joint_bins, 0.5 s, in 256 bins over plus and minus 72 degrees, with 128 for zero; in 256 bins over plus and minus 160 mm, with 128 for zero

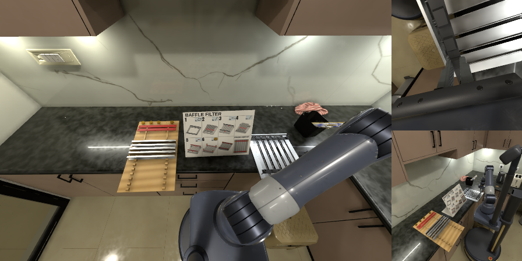R joints 62 57 76 0 47 -154, 303 -453 71, 0 0 -100, 100 3 0, 15. Torso joints 575. Base. Head 0 52. Camera 16 152 787, 62 0 -78, 0 -100 0

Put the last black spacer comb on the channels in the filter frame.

128 129 128 128 127 128 0 128 128 128 128 128 128
